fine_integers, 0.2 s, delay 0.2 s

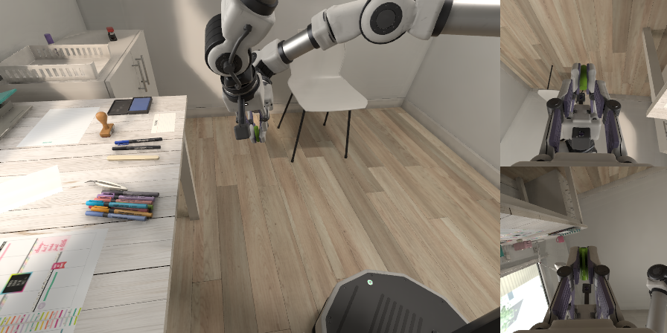R 593 64 885, -53 74 -42, -85 -50 19, 9. L 595 76 922, 7 -46 -89, 85 49 -19, 30. Camera 314 480 1234, 43 -60 -67, -80 -60 2
59309,6362,88512,-19744,12972,14055,926,59463,7640,92220,13457,24568,-5485,2981

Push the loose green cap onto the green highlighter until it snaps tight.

59355,6518,88633,-19342,13517,14247,0,60045,10717,94189,11137,26033,-5003,2978
